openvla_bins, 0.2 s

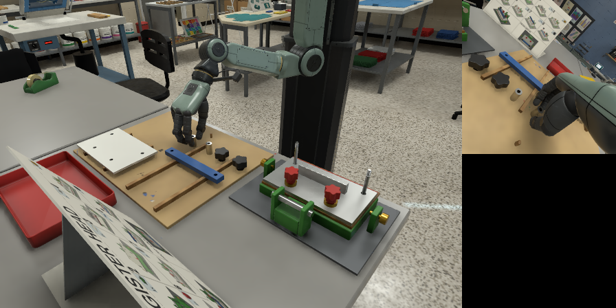R -112 -50 923, -1 87 49, -58 39 -71, 26, tips 19 34 148, 31 79 150, 7 80 150, -13 50 72. Base. Camera 1399, -3 -84 -54

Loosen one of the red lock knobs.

131 116 117 128 128 128 53 129 131 128 128 125 128 129 124 128 128 128 130 128 128 128
